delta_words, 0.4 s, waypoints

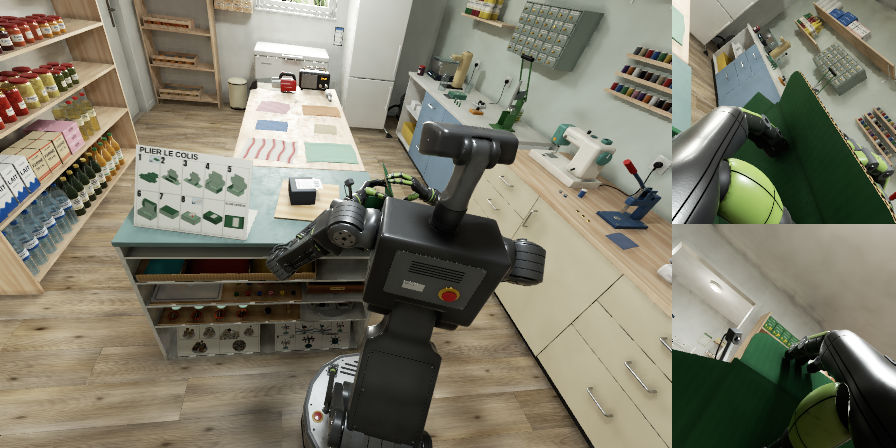R 302 639 1005, -93 37 -1, -37 -93 -1, 96, tips 15 -12 123, 21 106 124, 4 109 125, -13 107 122, -28 104 102. L 285 643 1037, 99 -8 9, 9 0 -100, 96, tips 23 28 116, 20 -85 125, 4 -86 126, -17 -142 101, -37 -122 87. Base. Camera 1701, 8 63 77, 99 -12 0

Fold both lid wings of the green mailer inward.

R left 6 down 10 tipright 8t500501500i500501500m500492502r500499500l500500500 L right 2 down 2 tipaway 0 close 1t502500500i500500500m500500499r500501501l500500500 B500500500
